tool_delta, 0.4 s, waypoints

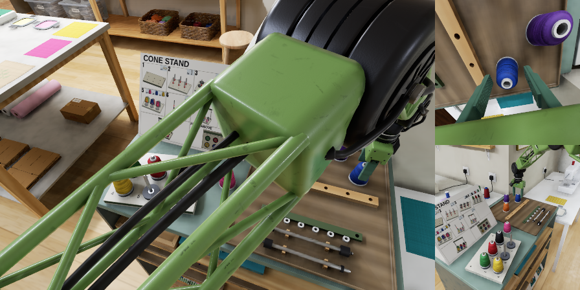R 393 628 469, -1 100 -1, 35 1 94, 63. Camera 683, -4 73 68, 100 6 0

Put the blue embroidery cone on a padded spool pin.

R500498518499499500500
